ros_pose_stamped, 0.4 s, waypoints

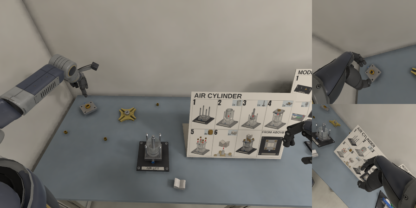R 402 -292 290, 0 0 -100, 87 50 0, 34, tips 15 22 125, 23 71 125, 6 71 125, -10 41 66, -21 39 60. L 588 517 169, 0 0 -100, -80 -59 0, 50, tips 15 -15 124, 23 -80 125, 7 -79 125, -10 -41 66, -22 -39 59. Base. Head 15 45. Camera 112 22 667, 68 18 -71, 26 -97 0
right_pose: {position: {x: 0.4022, y: -0.2916, z: 0.2902}, orientation: {x: -0.500, y: -0.866, z: 0.002, w: 0.002}}
right_gripper: {position: 0.0342}
right_thumb: {thumb_x: 0.0150, thumb_y: 0.0220, thumb_z: 0.1246}
right_index: {index_x: 0.0234, index_y: 0.0711, index_z: 0.1254}
right_middle: {middle_x: 0.0060, middle_y: 0.0713, middle_z: 0.1249}
right_ring: {ring_x: -0.0098, ring_y: 0.0406, ring_z: 0.0662}
right_little: {little_x: -0.0215, little_y: 0.0389, little_z: 0.0598}
left_pose: {position: {x: 0.5878, y: 0.5174, z: 0.1687}, orientation: {x: 0.893, y: -0.450, z: 0.002, w: 0.001}}
left_gripper: {position: 0.0499}
left_thumb: {thumb_x: 0.0151, thumb_y: -0.0145, thumb_z: 0.1239}
left_index: {index_x: 0.0234, index_y: -0.0795, index_z: 0.1251}
left_middle: {middle_x: 0.0065, middle_y: -0.0794, middle_z: 0.1254}
left_ring: {ring_x: -0.0102, ring_y: -0.0406, ring_z: 0.0658}
left_little: {little_x: -0.0217, little_y: -0.0390, little_z: 0.0594}
base: {forward: 0.0000, left: 0.0000, turn_left: 0.000}
head: {pan: 0.263, tilt: 0.787}

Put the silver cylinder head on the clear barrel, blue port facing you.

right_pose: {position: {x: 0.4022, y: -0.2917, z: 0.2902}, orientation: {x: -0.500, y: -0.866, z: 0.001, w: 0.002}}
right_gripper: {position: 0.0341}
right_thumb: {thumb_x: 0.0152, thumb_y: 0.0220, thumb_z: 0.1246}
right_index: {index_x: 0.0233, index_y: 0.0710, index_z: 0.1254}
right_ring: {ring_x: -0.0098, ring_y: 0.0407, ring_z: 0.0655}
right_little: {little_x: -0.0213, little_y: 0.0389, little_z: 0.0598}
left_pose: {position: {x: 0.5986, y: 0.5450, z: 0.1115}, orientation: {x: 0.970, y: -0.245, z: 0.000, w: 0.000}}
left_gripper: {position: 0.0495}
left_thumb: {thumb_x: 0.0151, thumb_y: -0.0146, thumb_z: 0.1239}
left_index: {index_x: 0.0234, index_y: -0.0796, index_z: 0.1251}
left_middle: {middle_x: 0.0066, middle_y: -0.0795, middle_z: 0.1253}
left_ring: {ring_x: -0.0102, ring_y: -0.0407, ring_z: 0.0659}
left_little: {little_x: -0.0211, little_y: -0.0391, little_z: 0.0586}
base: {forward: 0.0000, left: 0.0002, turn_left: 0.000}
head: {pan: 0.263, tilt: 0.784}
